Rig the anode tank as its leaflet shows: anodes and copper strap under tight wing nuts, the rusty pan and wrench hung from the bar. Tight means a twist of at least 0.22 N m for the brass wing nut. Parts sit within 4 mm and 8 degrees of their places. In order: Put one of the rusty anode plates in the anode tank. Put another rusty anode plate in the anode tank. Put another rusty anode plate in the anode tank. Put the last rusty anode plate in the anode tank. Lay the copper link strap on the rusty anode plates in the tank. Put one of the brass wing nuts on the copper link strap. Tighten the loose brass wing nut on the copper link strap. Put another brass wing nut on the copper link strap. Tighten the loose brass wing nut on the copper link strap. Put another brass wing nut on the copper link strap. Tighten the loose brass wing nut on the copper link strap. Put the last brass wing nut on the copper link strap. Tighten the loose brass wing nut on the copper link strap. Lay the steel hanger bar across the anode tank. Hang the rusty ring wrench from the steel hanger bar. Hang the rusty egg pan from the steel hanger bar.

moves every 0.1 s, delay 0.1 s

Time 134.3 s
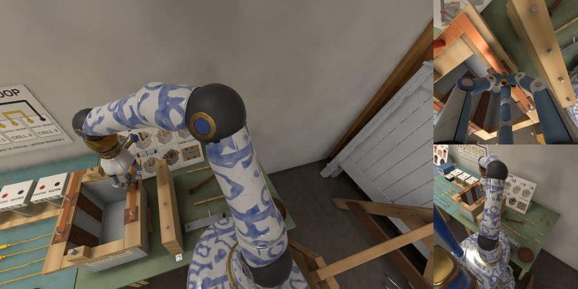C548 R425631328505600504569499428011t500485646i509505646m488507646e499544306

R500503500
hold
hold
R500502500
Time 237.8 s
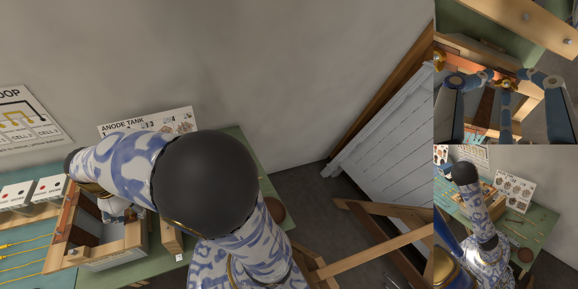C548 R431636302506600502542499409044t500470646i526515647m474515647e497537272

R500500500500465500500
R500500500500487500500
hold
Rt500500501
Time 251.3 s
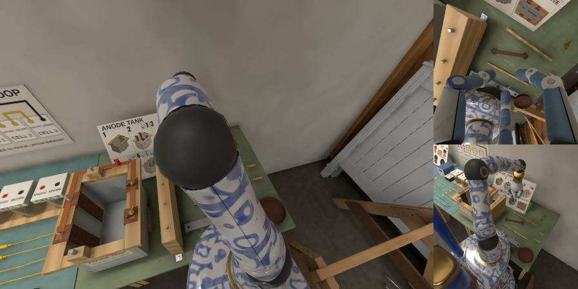C548 R481624361498600506594500535039t500473647i524514647m476514647e494540287

R548514538501484500500
R543518540501485499500
R535525543501485499500
R528531546501484500500
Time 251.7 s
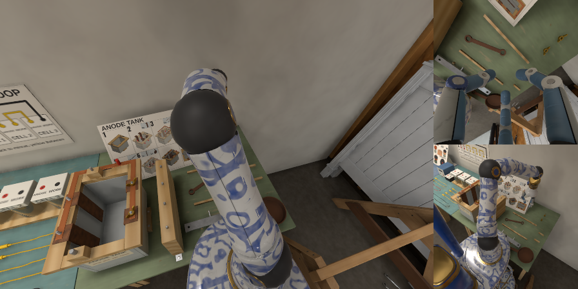C548 R504632381497600505582499557039t500473647i524514647m476514647e495547308

R520536549501484500500
R513540550501485500500
R508542551501485500500e504545549
R506543551501484500500
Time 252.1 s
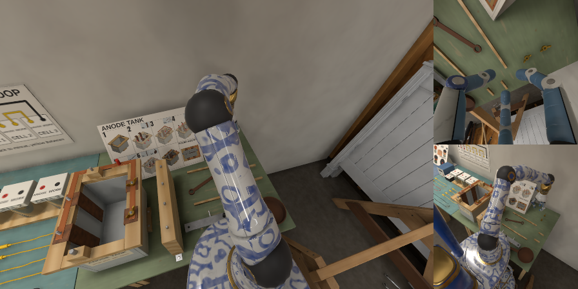C548 R512647402496600504567500574039t500473647i524514647m476514647e496564330

R506544551502484501500
R507544551502485501500
R507542545502486501500
R505540537502488500500
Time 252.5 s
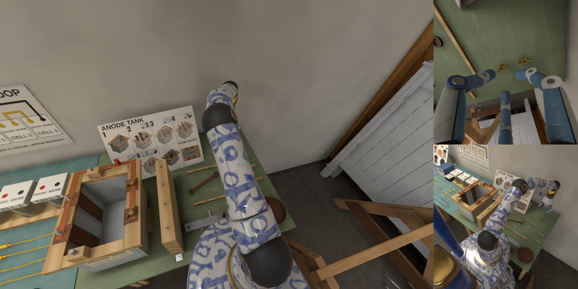C548 R515666423495600502548500588039t500473647i524514647m476514647e505588348

R502535524502493500500
R499529512501497501500
R497518504
hold
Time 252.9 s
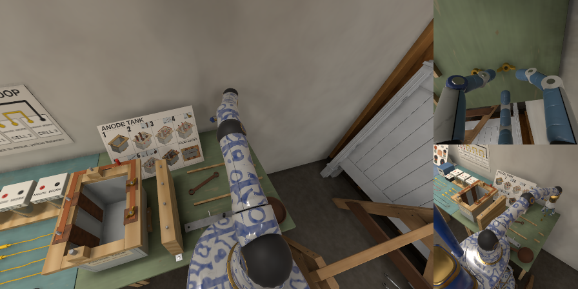C548 R517680432495600502540500592039t500473647i524514647m476514647e512603353

R498501500
R499500500
hold
R499504500501493500500
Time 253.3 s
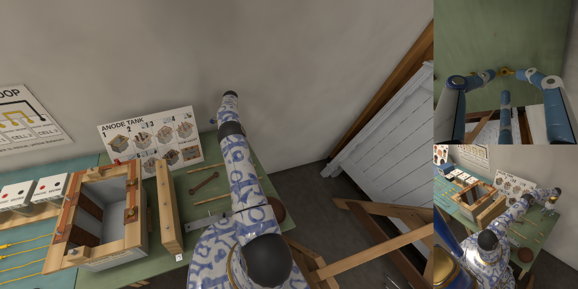C548 R516681432494600503540500592039t500473647i524514647m476514647e511603353

R497511499501484500500
R497516499500484500500
R499518500500490500500
R500513500
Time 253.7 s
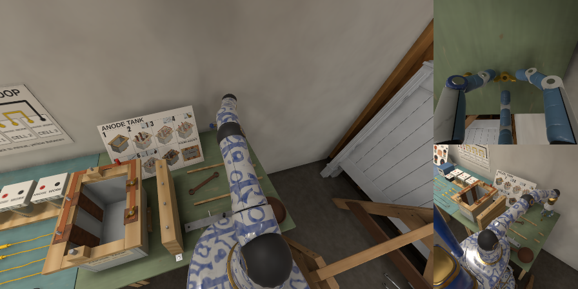C548 R516687432494600502522499598039t500473647i524514647m476514647e511606353

R500505500500499500500
hold
hold
hold
R500500499
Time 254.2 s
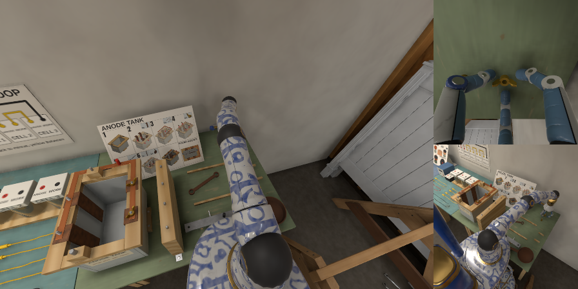C548 R516688432494600502521499598039t500473647i524514647m476514647e511607353

hold
Ri500501500
Ri501501500
hold
Rt500503500i498499500m502499500
Rt500505500i496497500m504498500
Rt500505500m504498500
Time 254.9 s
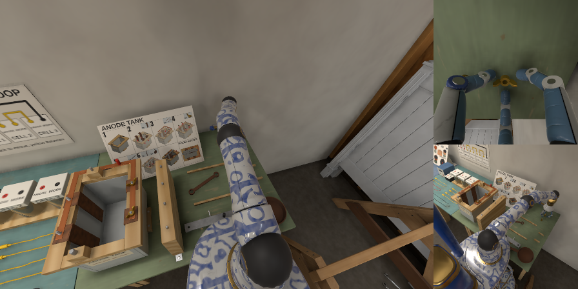C548 R516688432494600502521499598036t500475647i523513647m477513647e511606353

Rt500505500i496497500m504498500
Rt500505500i495497500m504498500
Rt500505500m504498500
Rt500505500i495498500m504498500
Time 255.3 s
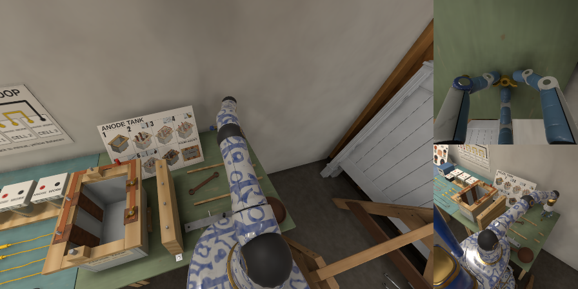C548 R516688432494600502521499598024t500481647i518510647m482511647e511606353

Rt500505500i495497500m504498500
Rt500505500i495497500m504497500
Rt500505500i495497500m504497500
Rt500501500i495497500m502499500
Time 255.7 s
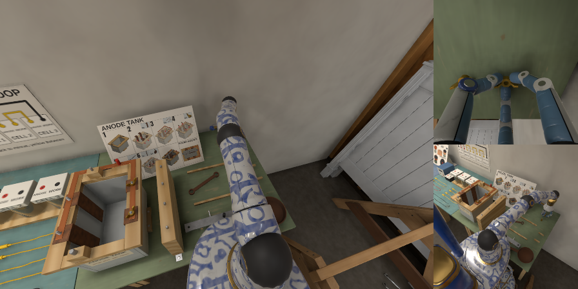C548 R516688432494600502521499598015t500486647i513507647m485509647e511606353

R500501500t500502499i498499499m502499499
Rt500506497i492496496m508495496
Rt500512494i487493492m514492492
Rt500514493i483491490m517490490
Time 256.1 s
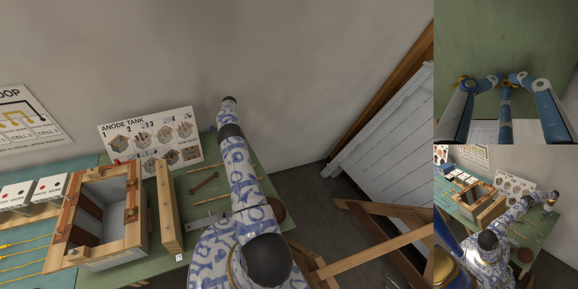C548 R516688432494600502521499598013t500487647i512507647m486508647e511606353

hold
Ri484491490
hold
hold
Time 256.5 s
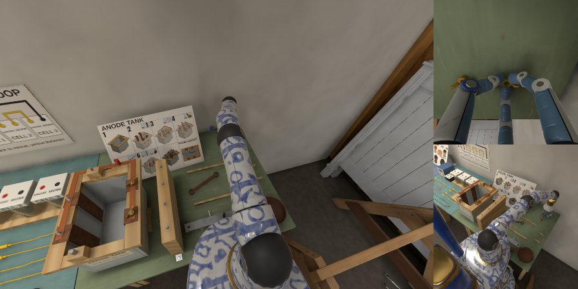C548 R516688432494600502521499598011t500489646i512507646m487507646e511606353

R500489499
R500476497500498500500
R497465488500491500500
R494460476500482499500e479447482
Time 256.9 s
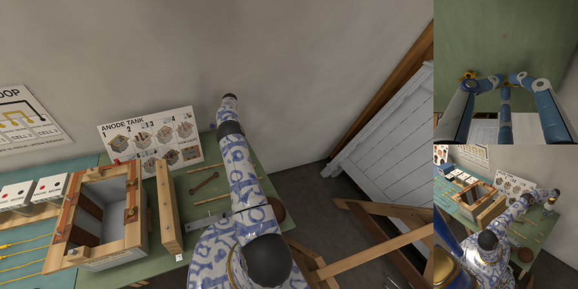C548 R515680430494600502516499599011t500489646i512507646m486507646e509597351

R492456462500473499500e476434471
R490455451500465500500
R489454447499461500500
R487453447498461499500
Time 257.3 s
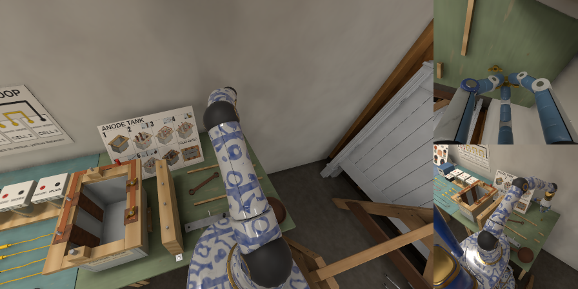C548 R511661413493600501469497595011t500489646i512507646m486507646e502569336

R488452446499461499500
R487453445499460499500t500511494m517492491
R485457445498460499500
R478463447498461499500
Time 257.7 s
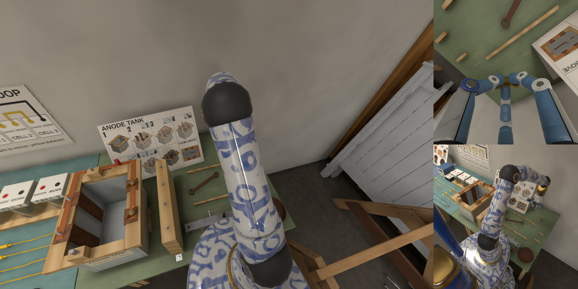C548 R505642390495600498422498563011t500489646i512506646m487508646e505547314

R469468451498461499500
R460472455499460499500
R452477458499460500500i482493490m515490491
R447482459499461500500
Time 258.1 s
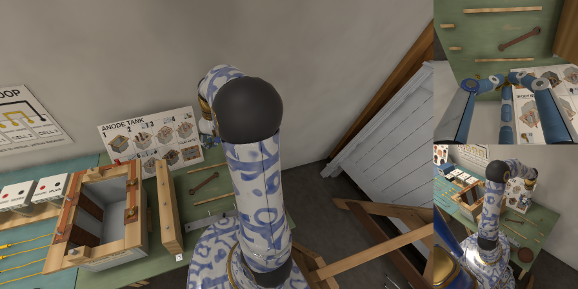C548 R488630371498600496401498510011t500489646i513505646m488509646e510537297

R444484459499461499500
R443485459499461499500
R444485459499461500500
R445486459499461500500i482495490m515489491
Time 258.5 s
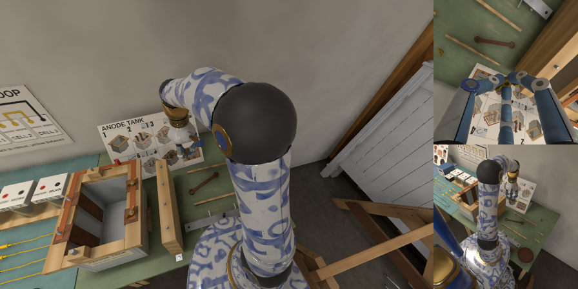C548 R463624353502600495411500455010t500489646i512505646m487509646e510535289

R444488459499461500500
R443491459499461501500
R443495458499461501500e480506496
R444498457499461500500
